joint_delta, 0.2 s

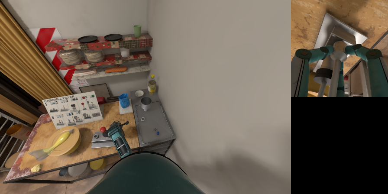R joints -35 5 98 -11 -62 -142, 415 246 936, -1 24 -97, -100 -6 0, 29, tips 0 -23 152, 19 11 151, -20 12 152. Torso joints 840. Base. Head 0 48. Camera 108 1 1733, 67 0 -74, 0 -100 0

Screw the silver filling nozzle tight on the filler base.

R500500502504499494486t500501500i498499500m502499500 B500500500
